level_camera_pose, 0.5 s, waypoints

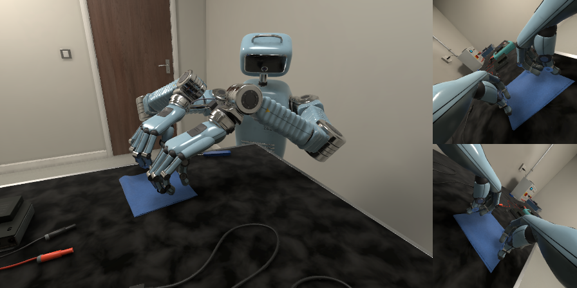R -155 296 588, 0 100 0, -60 0 -80, 25, tips 16 69 126, 25 110 127, 6 110 127, -11 110 123, -28 113 106. L -89 295 478, 0 100 0, 89 0 45, 24, tips 16 -69 126, 24 -109 127, 6 -109 127, -11 -110 122, -28 -113 106. Camera 334, 0 38 92, 100 -1 0
R461574397500600500440500420025t500500500i500500500m500500500r500500500l500500500 L478574369500600500589500545024t500500500i500500500m500500500r500500500l500500500

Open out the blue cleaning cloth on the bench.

R461580397500600500440500420025t500499500r500501500 L477580369500600500589500545023
